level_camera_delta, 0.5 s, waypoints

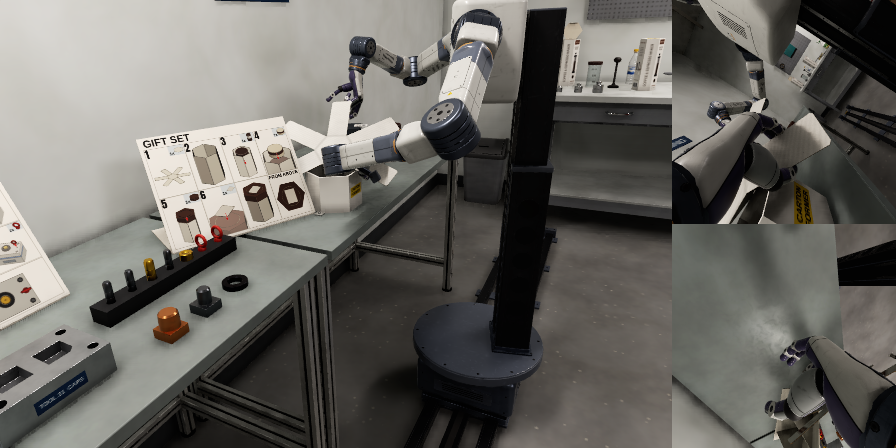R -9 270 1706, -81 56 -17, 59 80 -15, 66, tips 16 6 124, 24 87 126, 6 87 126, -10 41 66, -21 39 60. L 83 396 1339, 12 73 67, -59 59 -54, 33, tips 16 -26 123, 24 -76 125, 6 -70 124, -10 -43 56, -22 -42 51. Base. Camera 1327, -2 39 92, 100 5 0

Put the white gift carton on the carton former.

R500500500500500500501t500500500m500500500r500500499l500500500 L510480501498507502486t503480495i498516497m500507498r500500500l501500501 B500500500
